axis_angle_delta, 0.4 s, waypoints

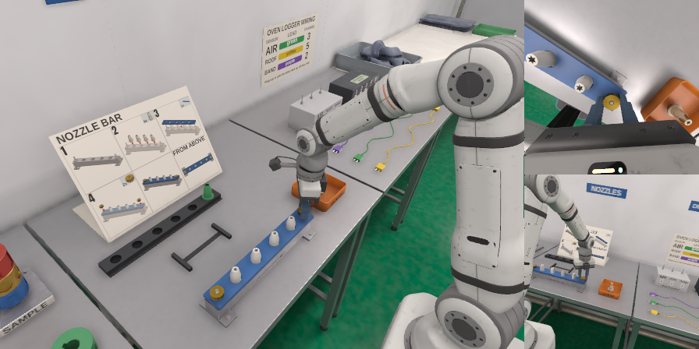R 473 -127 79, 0 0 -100, 57 -82 0, 29. Base. Camera 205 504 716, 43 -66 -61, -82 -57 4

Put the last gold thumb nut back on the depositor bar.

position: 0.0 -0.1 -0.1; rotation: 0.00 0.00 -1.00 38.2; gripper: 4.4
base: 0.0 0.0 0.0
